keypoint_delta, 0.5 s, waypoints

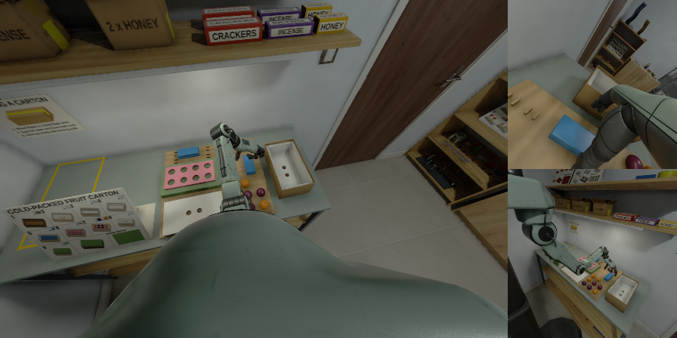R -29 762 574, 0 100 0, 98 0 21, 115, tips 19 -13 147, 30 123 150, 8 125 150, -15 49 85. Base. Head -12 57. Camera 871, 0 84 54, 100 0 0

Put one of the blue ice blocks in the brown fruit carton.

R500515499513499502484500497t500510501i500490500m500489500r501500495 B500500500 E499500
